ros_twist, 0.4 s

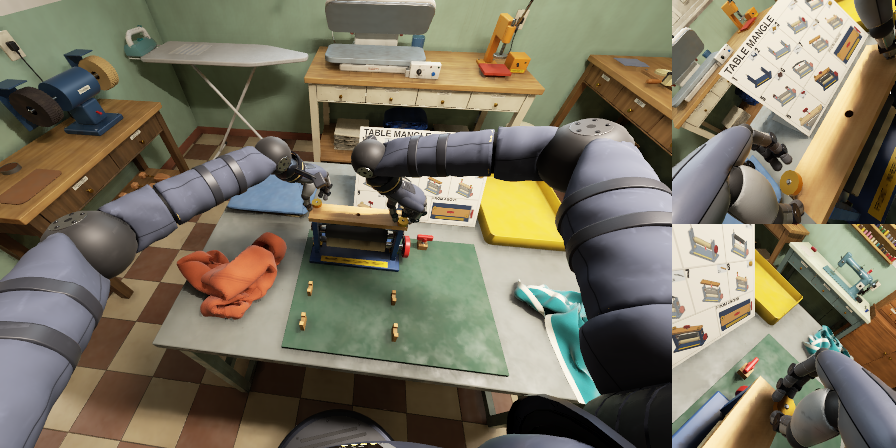R 552 -262 201, 1 0 -100, -12 -99 0, 13, tips 14 33 123, 23 55 123, 5 67 126, -10 43 56, -22 42 51. L 652 -56 200, 0 1 -100, -69 73 1, 42, tips 15 -18 124, 23 -75 125, 6 -75 125, -10 -40 65, -21 -39 59. Base. Camera 129 -14 707, 64 -12 -76, -18 -98 0

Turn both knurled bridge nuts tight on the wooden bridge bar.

right_twist: {linear: {x: -0.017, y: -0.005, z: -0.002}, angular: {x: 0.00, y: 0.03, z: 0.00}}
right_gripper: {position: 0.015}
right_thumb: {thumb_x: -0.020, thumb_y: -0.062, thumb_z: 0.021}
right_index: {index_x: 0.002, index_y: 0.008, index_z: 0.001}
right_middle: {middle_x: 0.001, middle_y: 0.056, middle_z: 0.023}
right_ring: {ring_x: 0.000, ring_y: 0.000, ring_z: 0.000}
right_little: {little_x: 0.000, little_y: 0.000, little_z: 0.000}
left_twist: {linear: {x: -0.004, y: -0.002, z: 0.002}, angular: {x: -0.03, y: -0.01, z: 0.00}}
left_gripper: {position: 0.038}
left_thumb: {thumb_x: 0.003, thumb_y: -0.008, thumb_z: 0.000}
left_index: {index_x: 0.000, index_y: 0.003, index_z: 0.000}
left_middle: {middle_x: 0.000, middle_y: 0.000, middle_z: 0.000}
left_ring: {ring_x: 0.000, ring_y: 0.000, ring_z: 0.000}
left_little: {little_x: 0.000, little_y: 0.000, little_z: 0.000}
cmd_vel: {linear: {x: 0.000, y: 0.000}, angular: {z: 0.000}}
